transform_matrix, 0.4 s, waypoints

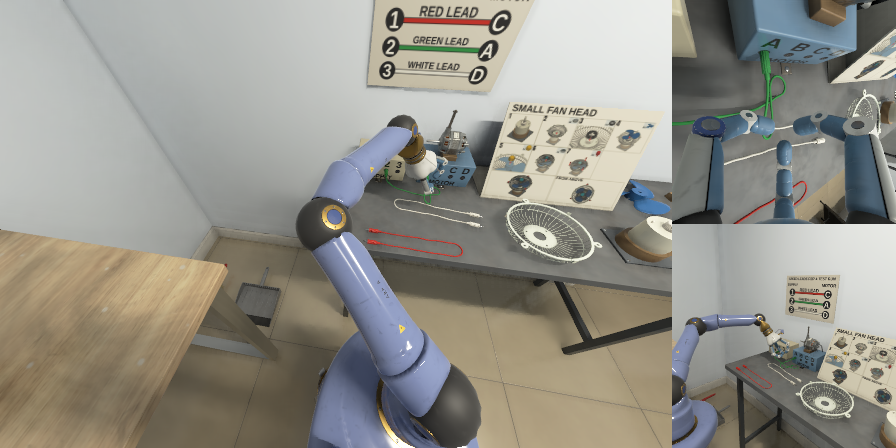R 628 -42 887, 31 -55 -78, -57 -76 31, 23, tips 0 -20 133, 17 10 132, -17 10 133. Base. Camera 16 164 1351, 64 11 -76, 17 -99 0
matrix: 0.762 -0.568 0.313 0.628 -0.346 -0.764 -0.545 -0.042 0.548 0.307 -0.778 0.887; gripper: 0.023; thumb: 0.000 -0.020 0.133; index: 0.017 0.010 0.132; middle: -0.017 0.010 0.133
base: 0.000 0.000 0.000

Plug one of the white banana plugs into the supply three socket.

matrix: 0.537 -0.843 0.034 0.606 -0.655 -0.442 -0.613 -0.114 0.532 0.307 -0.789 0.882; middle: -0.017 0.011 0.132
